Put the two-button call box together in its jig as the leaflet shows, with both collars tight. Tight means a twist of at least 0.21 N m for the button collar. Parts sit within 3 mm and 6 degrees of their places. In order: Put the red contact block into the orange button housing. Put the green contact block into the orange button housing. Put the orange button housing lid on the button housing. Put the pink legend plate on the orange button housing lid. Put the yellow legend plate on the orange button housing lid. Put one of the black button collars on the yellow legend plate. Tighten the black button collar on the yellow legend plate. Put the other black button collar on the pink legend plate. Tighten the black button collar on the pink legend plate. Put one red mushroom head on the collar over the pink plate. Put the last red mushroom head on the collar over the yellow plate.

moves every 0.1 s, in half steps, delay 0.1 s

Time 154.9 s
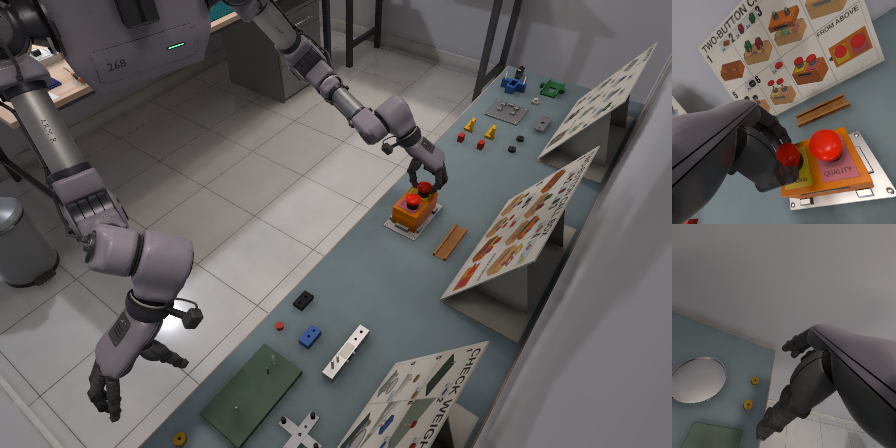C547 R421670323506599490425498434096t515488623i526605624m505606625r484606622l460602603e381653398 L553705476500600500407500537031t514477624i522432625m505430625r488458556l472460551e474650544

L498514500t505469489r500499500l500499499
L498516502
L498516502
L498516502
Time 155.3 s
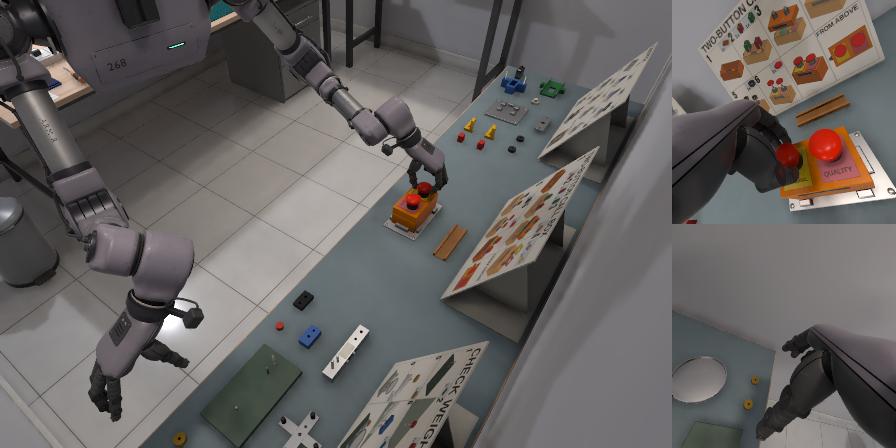C547 R422670324506599490425498434096t515488623i526605624m505606625r484606622l460602603e381653398 L554706476501600500407501537031t515478624i522433625m505431625r488457556l472460551e473651544

L496518501
L496518501i499513496m500513496
L498500500500500500500t503468490i499514496
L496500499500500502500
